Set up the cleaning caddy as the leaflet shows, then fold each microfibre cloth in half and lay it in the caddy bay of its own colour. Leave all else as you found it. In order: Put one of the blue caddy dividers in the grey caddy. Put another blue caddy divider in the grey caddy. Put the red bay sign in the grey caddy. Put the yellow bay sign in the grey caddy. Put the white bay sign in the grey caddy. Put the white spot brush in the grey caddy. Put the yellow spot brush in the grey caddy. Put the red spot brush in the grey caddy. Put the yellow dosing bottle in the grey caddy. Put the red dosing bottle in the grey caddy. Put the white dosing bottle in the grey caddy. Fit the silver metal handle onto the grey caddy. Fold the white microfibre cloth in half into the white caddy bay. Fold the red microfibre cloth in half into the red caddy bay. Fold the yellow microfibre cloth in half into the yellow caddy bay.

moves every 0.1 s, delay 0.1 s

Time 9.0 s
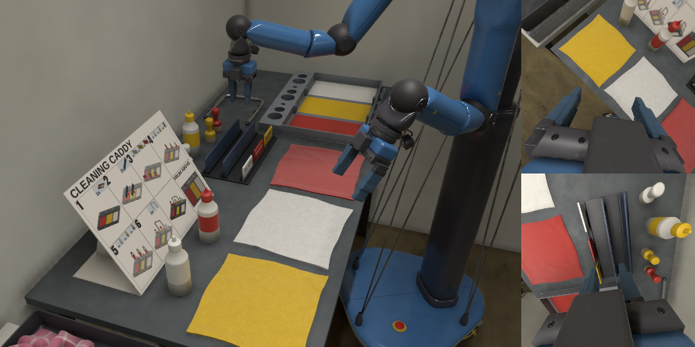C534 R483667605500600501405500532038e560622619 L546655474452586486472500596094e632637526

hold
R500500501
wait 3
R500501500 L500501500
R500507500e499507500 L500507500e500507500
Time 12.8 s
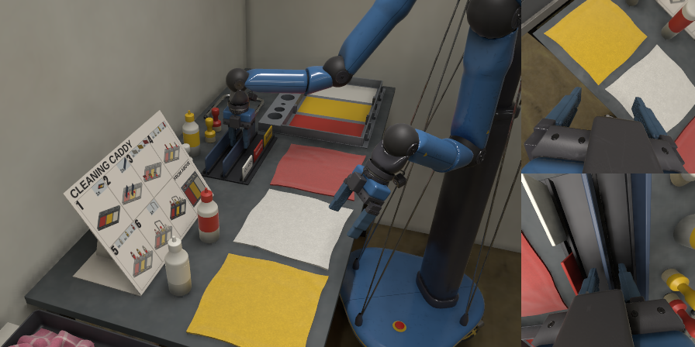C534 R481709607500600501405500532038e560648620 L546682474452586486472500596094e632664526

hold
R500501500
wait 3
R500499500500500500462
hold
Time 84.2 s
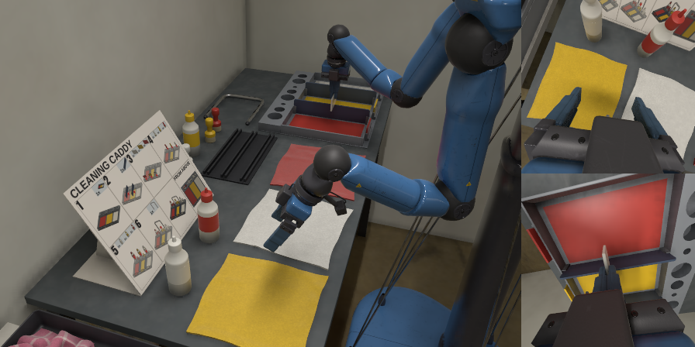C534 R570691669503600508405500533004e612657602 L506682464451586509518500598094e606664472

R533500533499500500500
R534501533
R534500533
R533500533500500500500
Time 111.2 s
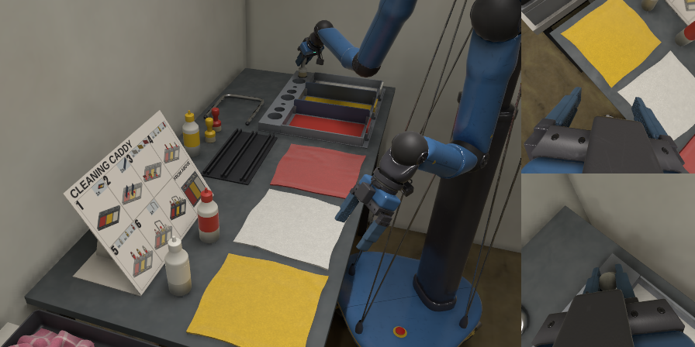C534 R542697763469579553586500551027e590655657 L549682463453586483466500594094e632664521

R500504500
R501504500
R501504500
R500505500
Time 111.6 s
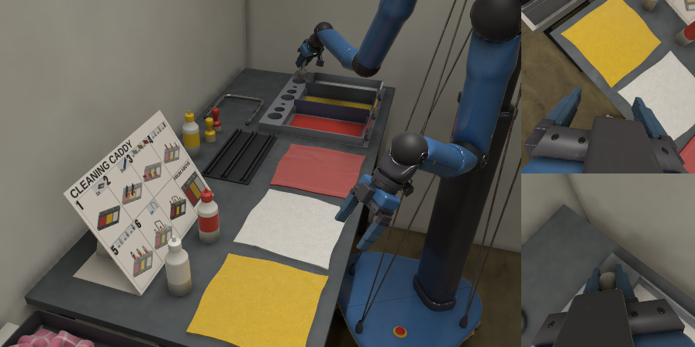C534 R542698763469579553586500551027e590655657 L549682463453586483466500594094e632664521

R500505500
R500504500
R500505500
R500505500
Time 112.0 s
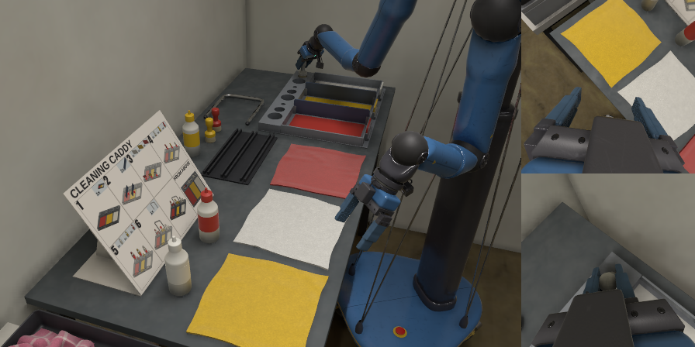C534 R542701763469579553586500551027e590655657 L549682463453586483466500594094e632664521

R500504500
R500504500
R500505499
R500505500
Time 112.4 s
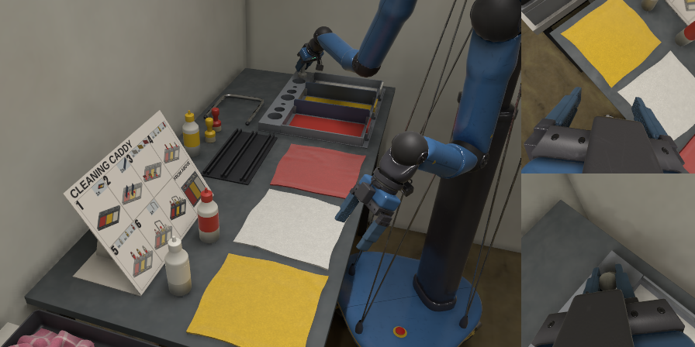C534 R542703763469579553586500551027e590655657 L549682463453586483466500594094e632664521

R500504500
R500504500
hold
R500500500
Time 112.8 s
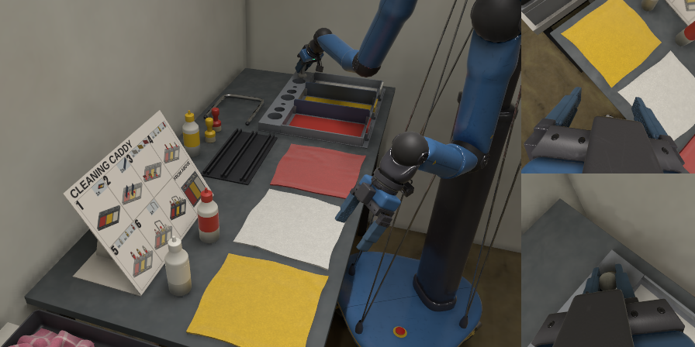C534 R542704763469579553586500551027e590655657 L550682463453586483466500594094e632664521

hold
hold
hold
hold
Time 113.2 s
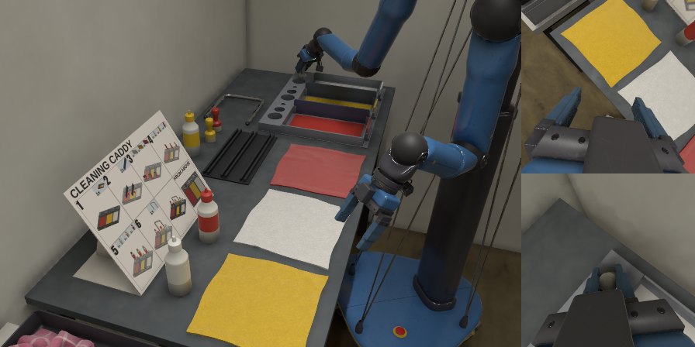C534 R542704763469579553586500551027e590655657 L549682463453586483466500594094e632664521

hold
R500500500500500500524
hold
hold
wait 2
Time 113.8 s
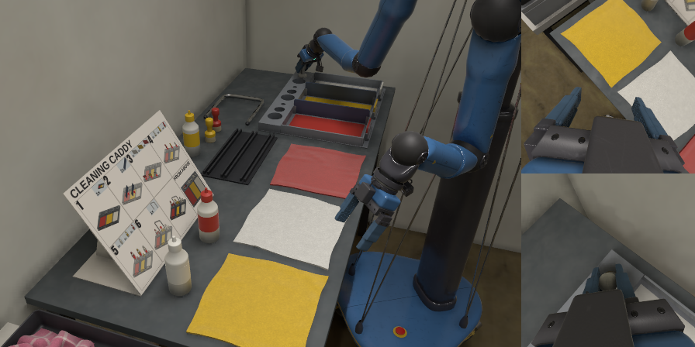C534 R542704762469579553586500551042e590655657 L549682463453586483466500594094e632664521

hold
hold
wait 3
R503492497
R505483493
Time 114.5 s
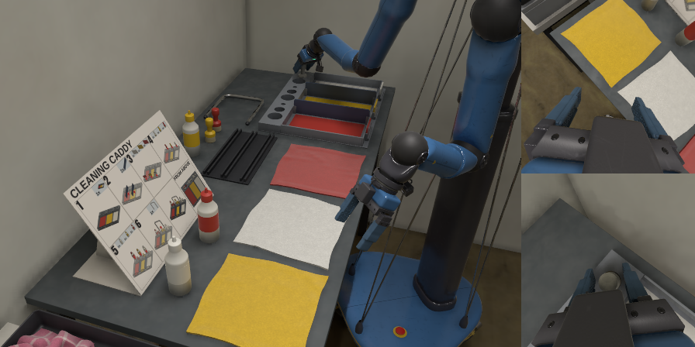C534 R543702762469579553586500551051e591656657 L549682463453586483466500594094e632664521

R506475488
R505470483499499500500
R496476474499496499500
R485486466499493499500
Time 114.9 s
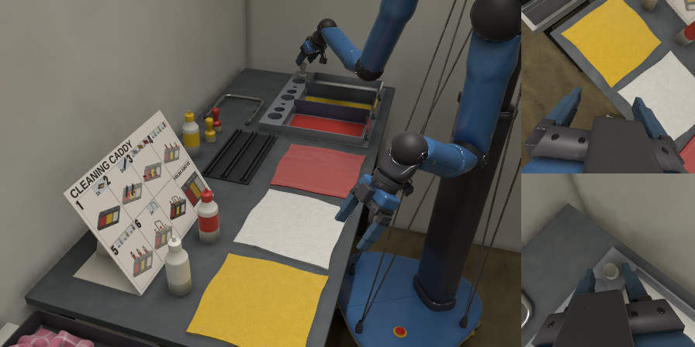C534 R544692756468579552585500552051e592657653 L549682463453586483466500594094e632664521

R479494462499492499500
R476498461499492499500
R474500461499491499500
R474501460499491499500
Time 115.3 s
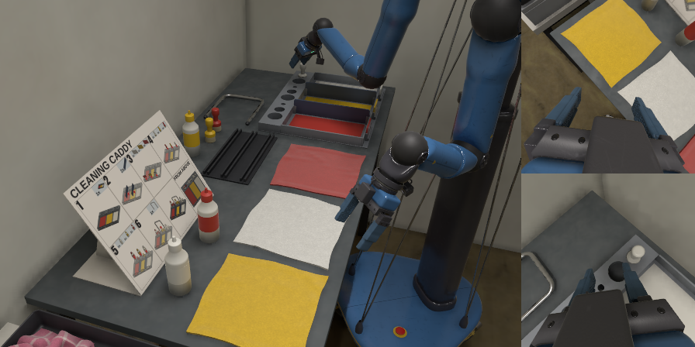C534 R535689739464580547579499562051e593660644 L549682463453586483466500594094e632664521

R475500460499491499500
R475500460498491499500
R476500460498491499500
R476500460499491499500
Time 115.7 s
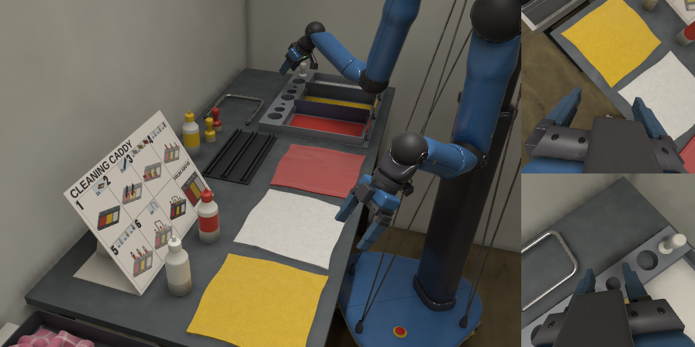C534 R522689719459582540568499573051e594662635 L549682463453586483466500594094e632664521

R476500460499492499500
R476499461499492499500
R476500461499491499500
R476501461498491499500
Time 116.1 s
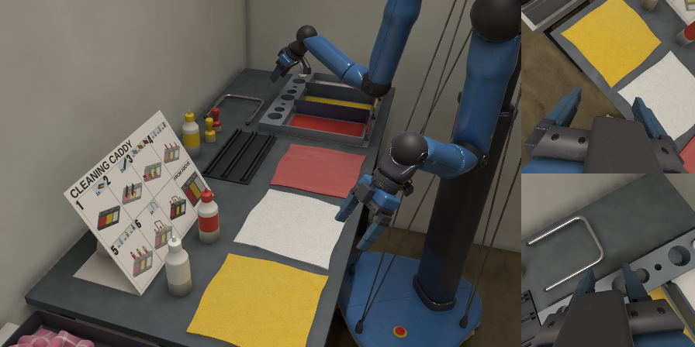C534 R513689704456583534560498580051e595663631 L549682463453586483466500594094e632664521

R475499462498491499500
R475499462499491499500
R476499461499491499500
R477499460499491499500
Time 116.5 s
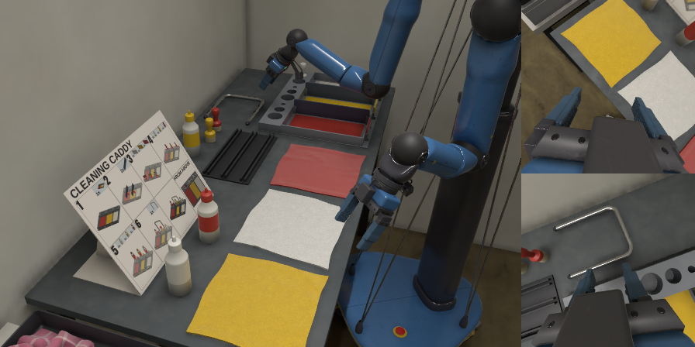C534 R500689684454585526547499588051e593663629 L549682463453586483466500594094e632664521

R477499461499491499500
R476500461498491499500
R476500461498491499500
R475499460499492499500
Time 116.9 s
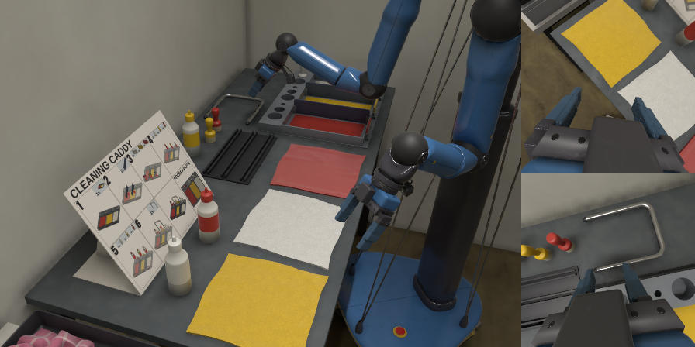C534 R491689669452586519536499593051e590663628 L549682463453586483466500594094e632664521

R474500462499492499500
R473501464499491499500
R472504466499492499500
R471506468499493499500
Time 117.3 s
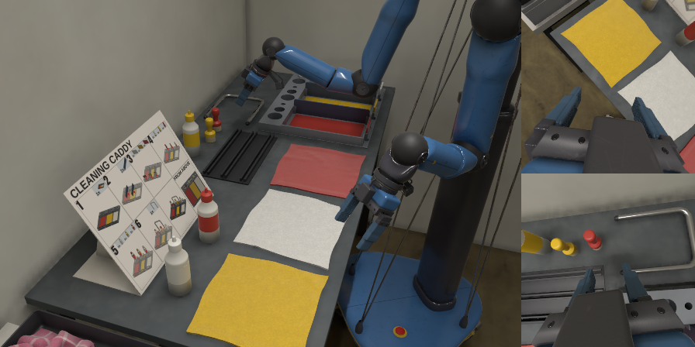C534 R477690650452587512523500597051e581661627 L549682463453586483466500594094e632664521

R469507470499493499500
R468507471499493499500
R471507474500493499500
R475506478500494499500
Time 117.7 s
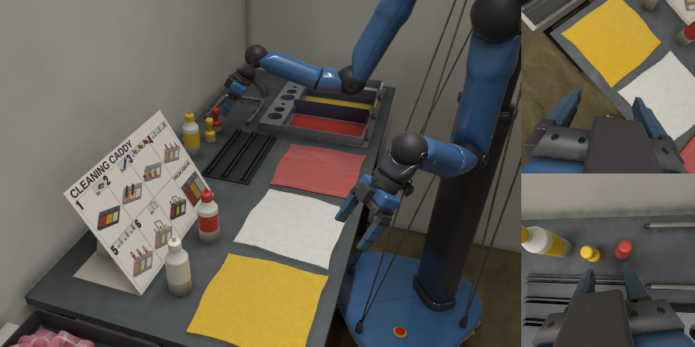C534 R464693637453588506512500599051e570657625 L549682463453586483466500594094e632664521

R481504484499496499500
R488502490499498500500
R495501495500499500500
R499499498500499500500
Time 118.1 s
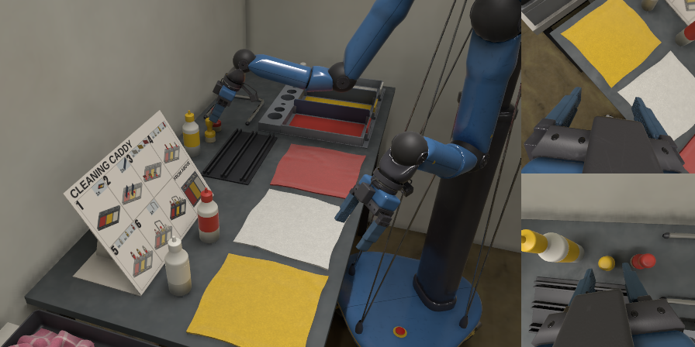C534 R458695632454589504508500600051e564654624 L549682463453586483466500594094e632664521

R500499500
hold
hold
hold
R499503500
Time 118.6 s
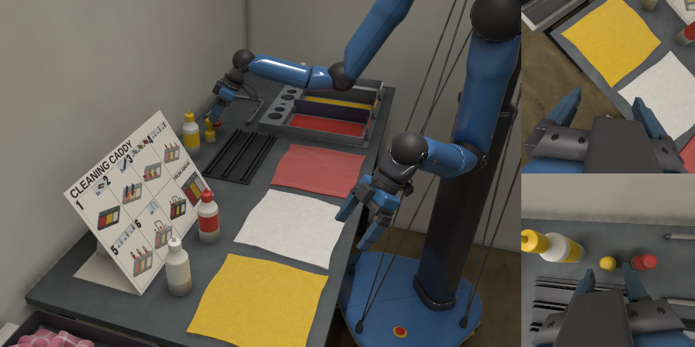C534 R458695632454588503508500600051e564654624 L549682463453586483466500594094e632664521

R497506501
R494509501
R492511501
R491513501
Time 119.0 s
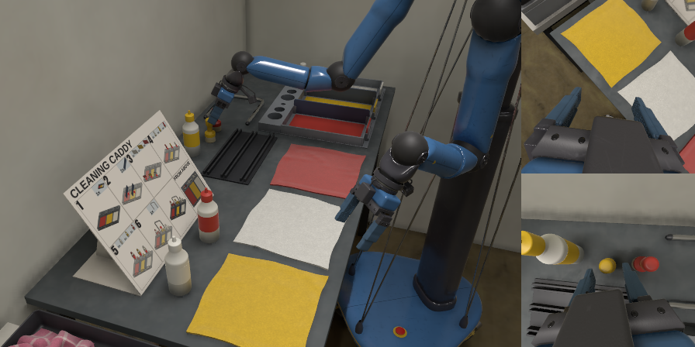C534 R456698632454589503508500600051e562653625 L549682463453586483466500594094e632664521

R491514500
R491513500
R493511500
R495507501
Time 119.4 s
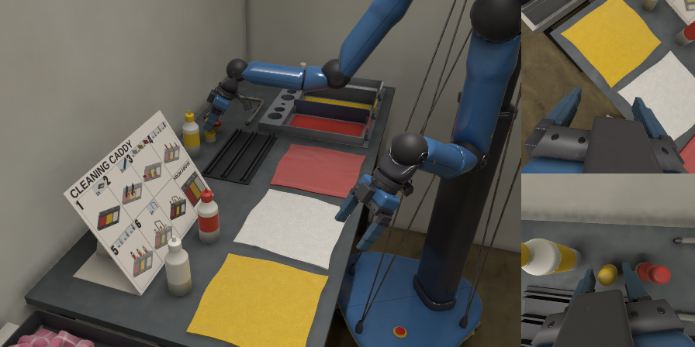C534 R452704633454589503508500600051e559652625 L549682463453586483466500594094e632664521

R497505500
R498503500
hold
hold
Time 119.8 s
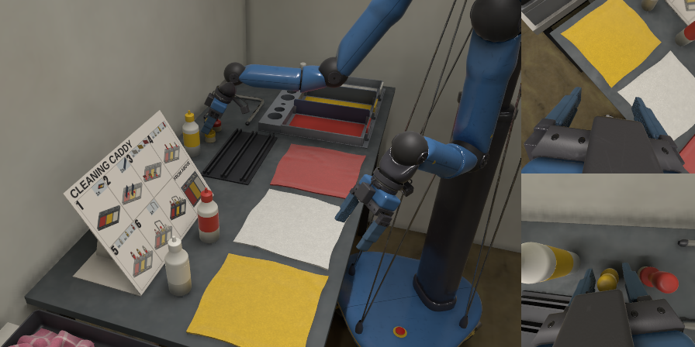C534 R450706633454588503508500600051e557650625 L549682463453586483466500594094e632664521

R501499500500500500460
R501500500500500500460
R500500500500500500460
R500500500500500500460
R500499500500500500465
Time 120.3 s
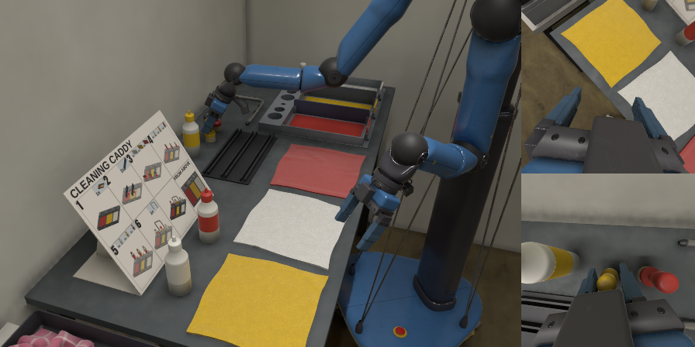C534 R450706633454588503508500600035e557651625 L549682463453586483466500594094e632664521

hold
hold
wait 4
R502492500
R506483500
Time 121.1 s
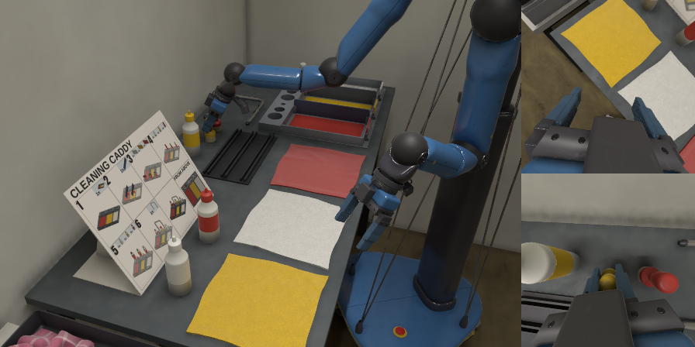C534 R450706633454589503508500600027e557651625 L549682463453586483466500594094e632664521

R515477501500502500500
R525475503500504500500
R535481507500505500500
R542489512500506500500
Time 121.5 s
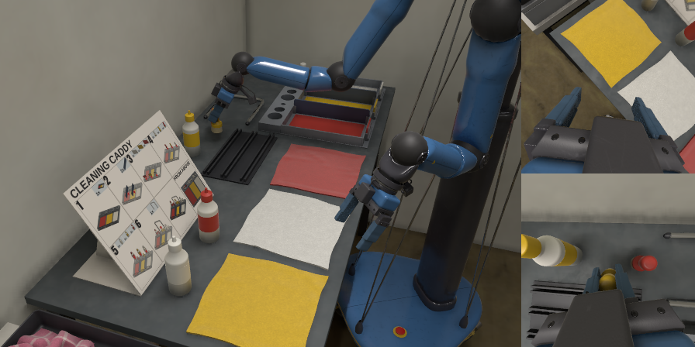C534 R458696634453588505512500599027e563654625 L549682463453586483466500594094e632664521

R542494519500508500500
R538495525500509500500
R533498532500509499500
R529501537500510499500
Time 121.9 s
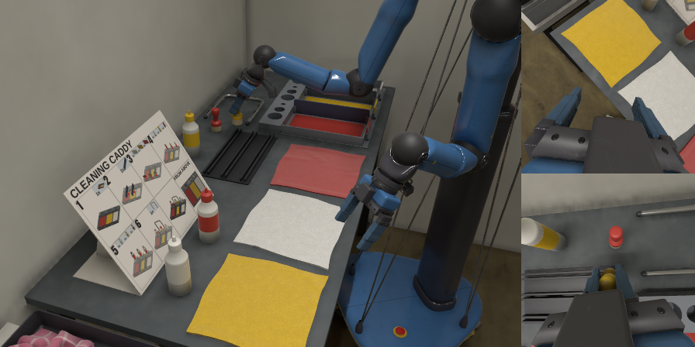C534 R476693643454588510523501597027e579660625 L549682463453586483466500594094e632664521

R527502540500510500500
R526501540501510500500
R525501540501510500500
R525502540500510500500
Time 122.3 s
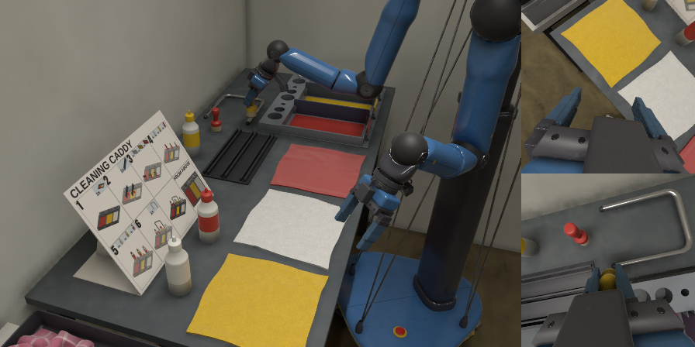C534 R490694663457588518539500592027e588662627 L549682463453586483466500594094e632664521

R526502540500509500500
R526500539501509499500
R526499540501510499500
R526499541500510500500
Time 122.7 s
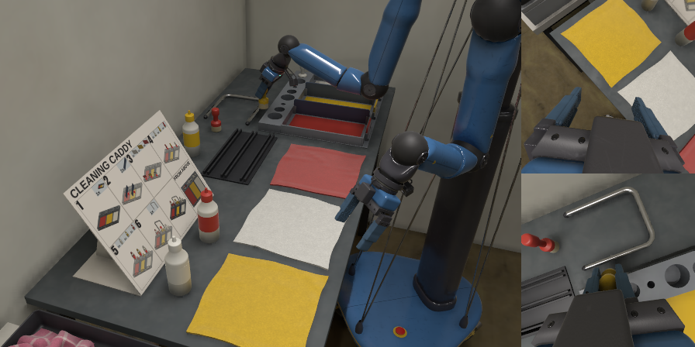C534 R500694678460588523550500586027e592663628 L549682463453586483466500594094e632664521

R526500541500510500500
R526499541500510500500
R526498541501509500500
R526498542501509499500
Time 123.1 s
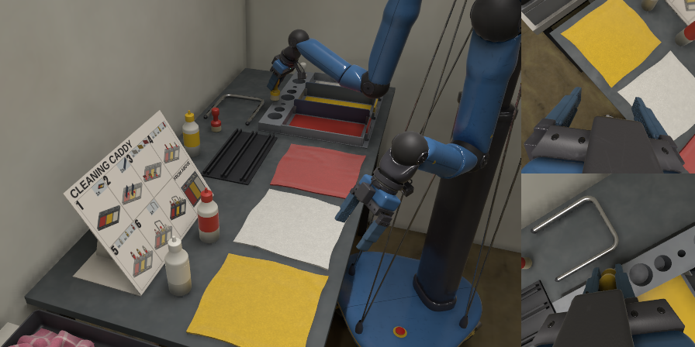C534 R513694699463588529564501577027e593663631 L549682463453586483466500594094e632664521

R526499541500510499500
R525500540500510500500
R522503535500508500500
R519505528501506500500
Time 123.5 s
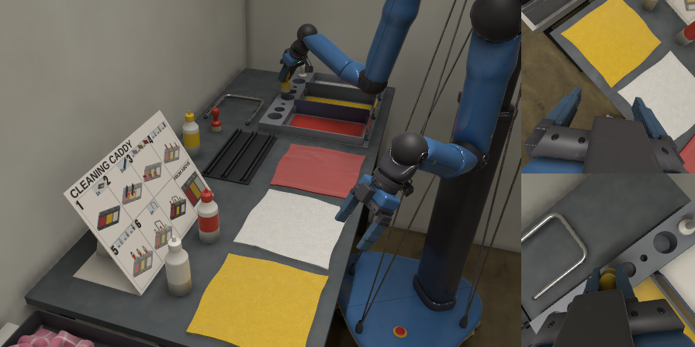C534 R524694716468589534574501567027e592662636 L549682463453586483466500594094e632664521

R513507518501504500500
R508508509
R504505503
hold
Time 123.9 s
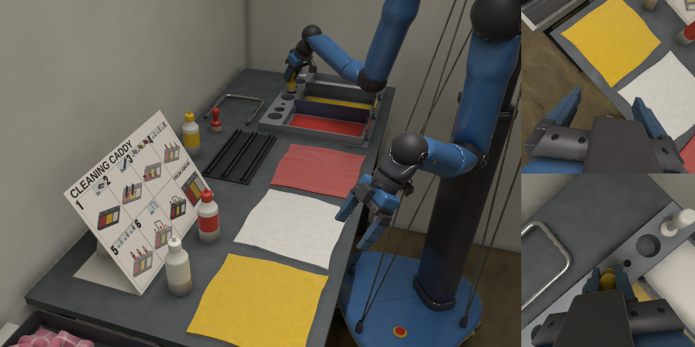C534 R528697721469588535576500565027e593662638 L549682463453586483466500594094e632664521

hold
R500499500
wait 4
R501500499
R502501499
R501502499
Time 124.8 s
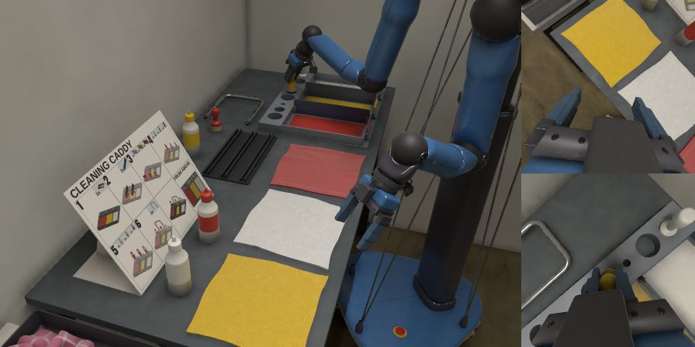C534 R528697721469588536576500565027e593662637 L549682463453586483466500594094e632664521

R500504499
R500505500
R500504500
R500504500
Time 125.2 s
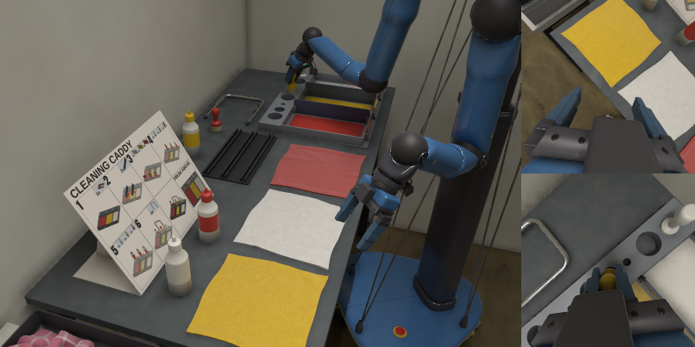C534 R529699721470588535576500565027e593662637 L549682463453586483466500594094e632664521

R500504500
R501504500
R501505499
R500505499
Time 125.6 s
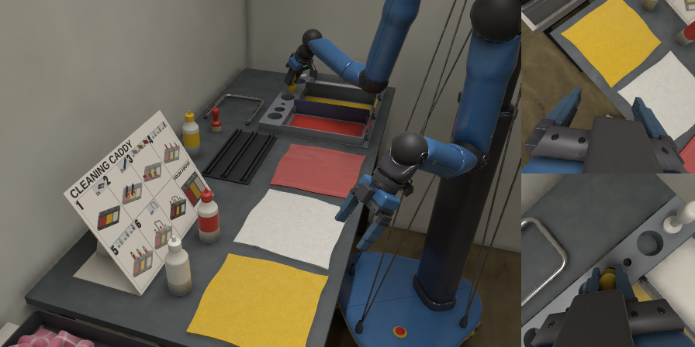C534 R529701721470588535576500565027e593662637 L549682463453586483466500594094e632664521

R500504500
R500504500
R500504500
R500505499
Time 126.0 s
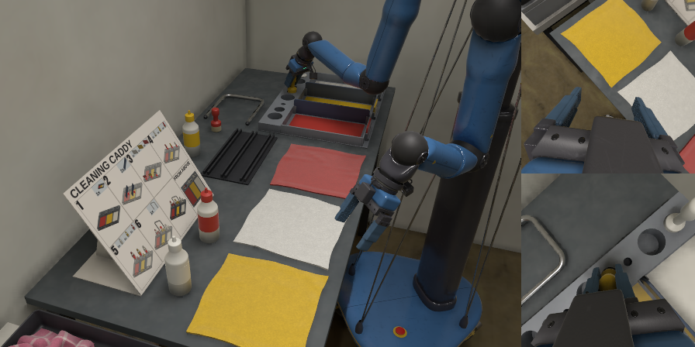C534 R529703721469588536576500565027e594662636 L549682463453586483466500594094e632664521

R501505499
R501505500
R500504500
R500500500
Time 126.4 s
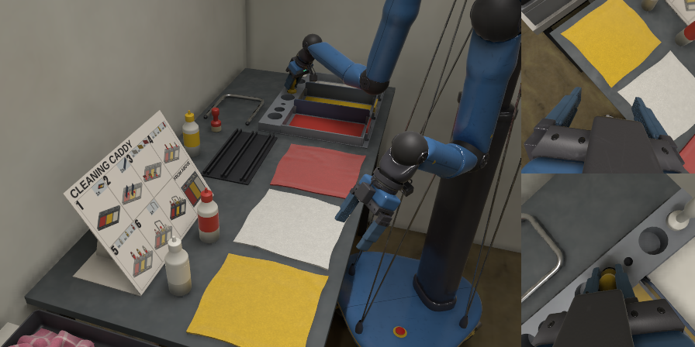C534 R529705721469588536576500565027e594662636 L549682463453586483466500594094e632664521

hold
hold
hold
hold
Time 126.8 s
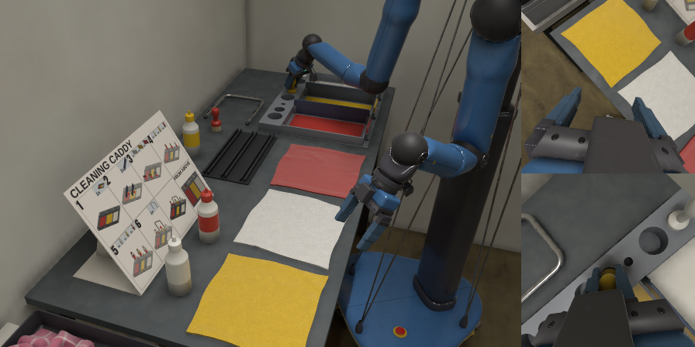C534 R529705721470588536576500565027e594662636 L549682463453586483466500594094e632664521

hold
R500500500500500500525
hold
hold
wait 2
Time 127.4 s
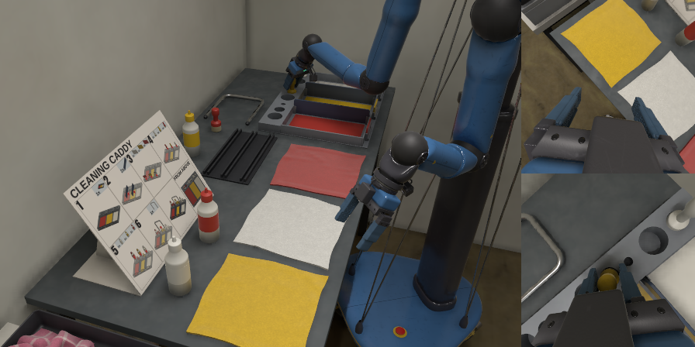C534 R529705721470588536576500565047e594662636 L549682463453586483466500594094e632664521

hold
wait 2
R502492498
R505483495
R507473492
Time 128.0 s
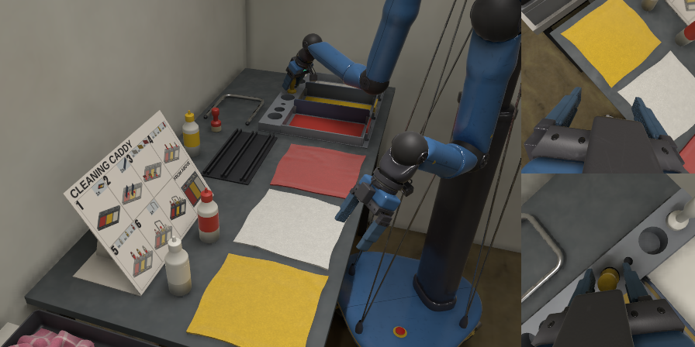C534 R529704721469588536576500565052e594662636 L549682463453586483466500594094e632664521

R506468489500499500500
R495474481500496499500
R481484473499493499500
R473493470499491500500
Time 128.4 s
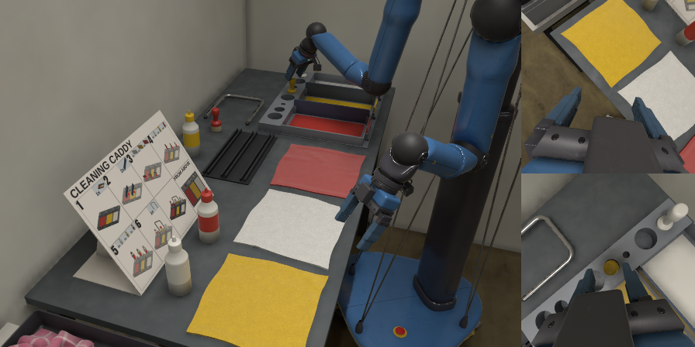C534 R530692715469588535574500567052e595663634 L549682463453586483466500594094e632664521

R469499469500490500500
R469501469500490499500
R470500469499490499500
R469498468499490500500
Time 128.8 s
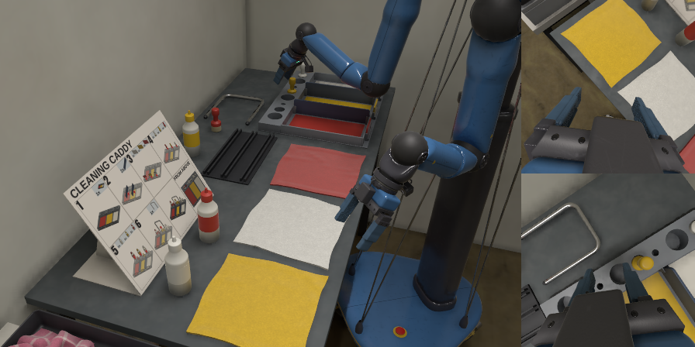C534 R517690701465589530564499577052e593663632 L549682463453586483466500594094e632664521

R468498467499490500500
R468499468499490500500
R468500469500490500500
R468499469500490500500
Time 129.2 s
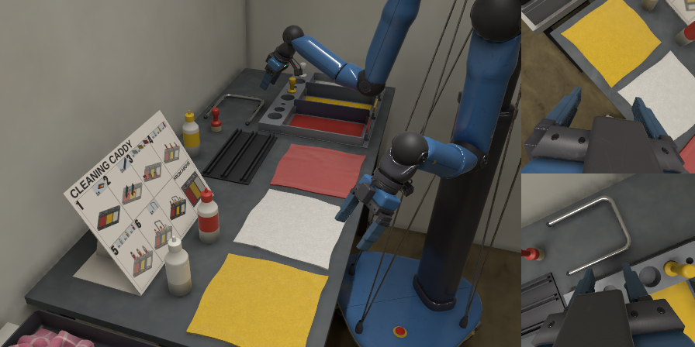C534 R503690687462589523552500586052e589662632 L549682463453586483466500594094e632664521

R469498468499490500500
R470499468499490500500
R470500469499490500500
R470501470499490500500
